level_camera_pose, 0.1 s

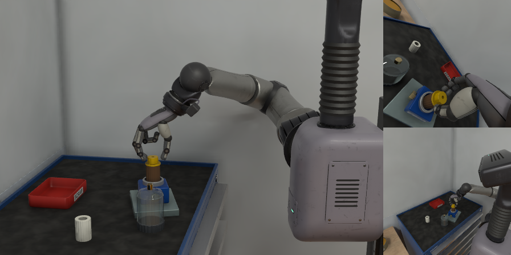R -85 408 1302, 2 100 1, -100 2 4, 31, tips 13 18 104, 20 61 106, 5 61 105, -8 33 55. Base. Camera 532, 0 25 97, 100 0 0
R479602576502600501400502504031t500500500i500500500m500500500r500500500 B500500500

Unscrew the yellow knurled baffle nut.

R478602575500600500423500564031r500500499
